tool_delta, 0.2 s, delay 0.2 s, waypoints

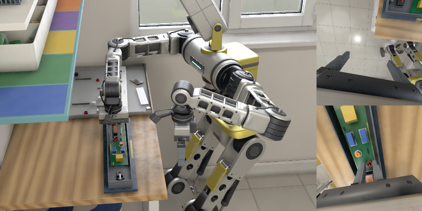R -175 1028 1519, 0 100 0, -99 0 -11, 20. L 68 876 1212, 0 100 0, 4 0 100, 110. Base. Camera 1075, 0 51 86, 100 1 0

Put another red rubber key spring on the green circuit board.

R472514458500500518502 L500500500501501499500 B500500500
